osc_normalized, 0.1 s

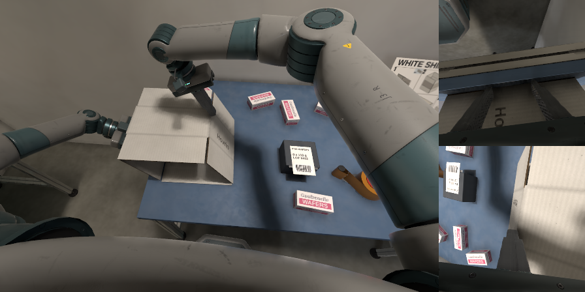R 575 101 965, 4 -41 -91, -8 91 -41, 0. L 523 319 797, 7 -88 -47, 100 8 0, 80. Base. Head 8 58. Camera 124 13 1476, 52 7 -85, 14 -99 0

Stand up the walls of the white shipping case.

[0.008, -0.079, 0.023, 0.026, 0.002, 0.001, 1.00, 0.000, 0.000, 0.000, 0.000, 0.000, 0.000, -0.24, 0.000, 0.000, 0.000, 0.000, 0.000]
